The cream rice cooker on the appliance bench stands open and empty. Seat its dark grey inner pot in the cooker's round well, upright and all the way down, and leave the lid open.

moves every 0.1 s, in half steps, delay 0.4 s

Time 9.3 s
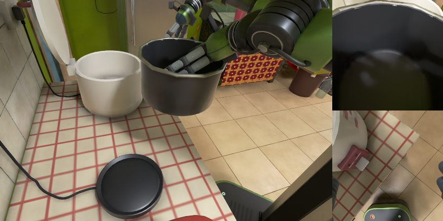C540 R513571449461592507546513588126t500425646i512574647m488574647e613526409 L513553363430563533543500591126t500588638i512416643m488416643e613522271

L404496590500498500500i500474473m500471470
L403496588i500474473m500471470
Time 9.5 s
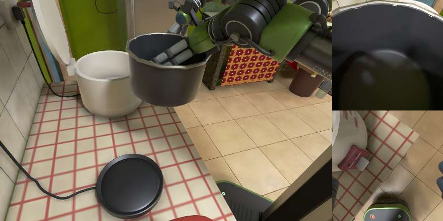C540 R513571449461592507546513588126t500425646i512574647m488574647e613526409 L504553371429563532542500591126t500588638i512416643m488416643e604526278

L403496588500498500500i500474473m500471470
L403496588502498499500i500474473m500471470
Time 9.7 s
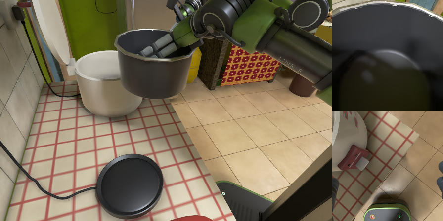C540 R513571449461592507546513588126t500425646i512574647m488574647e613526409 L496553379429563532541500591126t500588638i512416643m488416643e595528286

L405496587i500474473m500471470
L407496585502498499500i500474473m500471470
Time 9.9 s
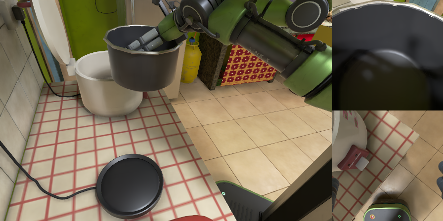C540 R513571449461592507546513588126t500425646i512574647m488574647e613526409 L487553387429563531541501591126t500588638i512416643m488416643e586530294

L411498579i500474473m500471470
L421502571500498500500i500474473m500471470
